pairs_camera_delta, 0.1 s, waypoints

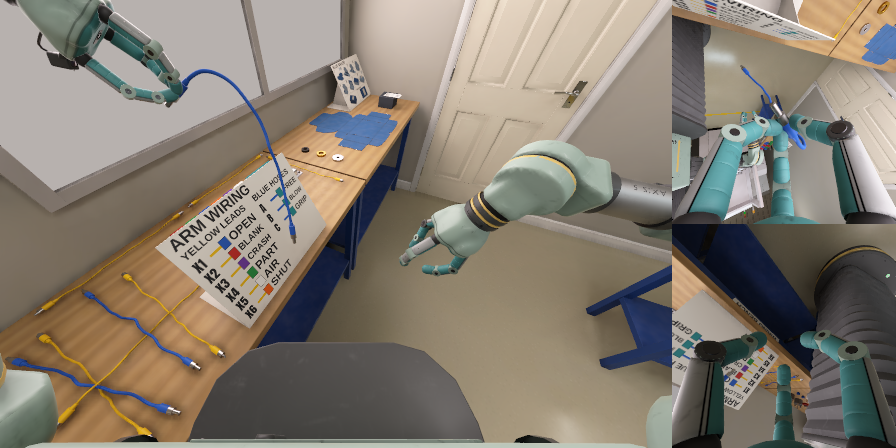R 168 70 467, -40 55 74, -10 77 -63, 45, tips 0 -31 146, 26 15 147, -27 15 147. L -265 -220 365, 60 37 71, -37 -67 65, 7, tips 0 15 146, 6 -8 143, -5 -8 143. Base. Head 0 46. Camera 623, -1 -69 -73

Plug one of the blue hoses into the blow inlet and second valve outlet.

R: position x=-9 y=+6 z=-16 rotation rx=+0.6 ry=+0.5 rz=-0.4 grip=+1 thumb thumb_x=+0 thumb_y=-1 thumb_z=+0 index index_x=+1 index_y=+1 index_z=-1 middle middle_x=+0 middle_y=+0 middle_z=-1 | L: position x=-11 y=+10 z=-18 rotation rx=+0.7 ry=+0.4 rz=-0.6 grip=-1 thumb thumb_x=+0 thumb_y=-22 thumb_z=-13 index index_x=-16 index_y=+14 index_z=-14 middle middle_x=+17 middle_y=+15 middle_z=-14 | base forward=-112 left=+48 turn_left=+4.7 | head pan=+0.3 tilt=+0.1
